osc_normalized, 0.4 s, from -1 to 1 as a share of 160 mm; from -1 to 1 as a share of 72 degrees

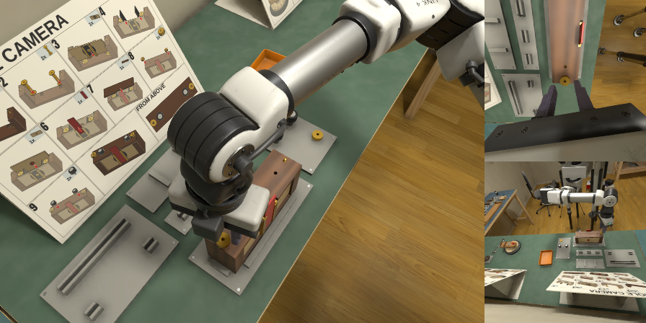R 559 319 134, 0 0 -100, -83 -56 0, 34. Camera 381 416 636, 43 -31 -85, -58 -81 1

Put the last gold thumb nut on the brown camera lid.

[0.019, -0.074, 0.006, 0.000, 0.000, 0.079, 0.38]
